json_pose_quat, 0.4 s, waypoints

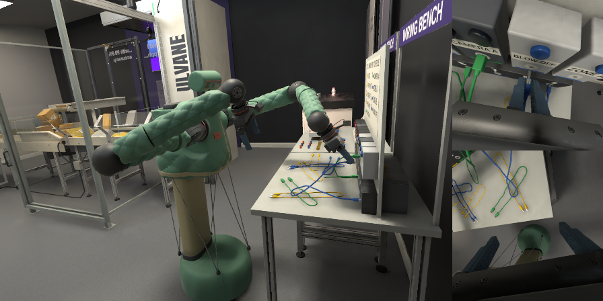R 522 -452 1163, 17 34 -93, 1 -94 -34, 110. L 879 -256 1024, 60 1 -80, 1 -100 0, 13. Base. Camera 859 -1398 1374, -42 87 -24, 91 41 -10
{"right": {"position": [0.522, -0.452, 1.163], "rotation": [0.174, -0.981, 0.011, -0.084], "gripper": 0.110}, "left": {"position": [0.879, -0.256, 1.024], "rotation": [0.002, -0.948, -0.003, -0.318], "gripper": 0.013}, "base": [0.000, 0.000, 0.000]}

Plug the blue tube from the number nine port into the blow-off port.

{"left": {"position": [0.890, -0.257, 1.024], "rotation": [0.001, -0.948, -0.003, -0.318], "gripper": 0.000}}
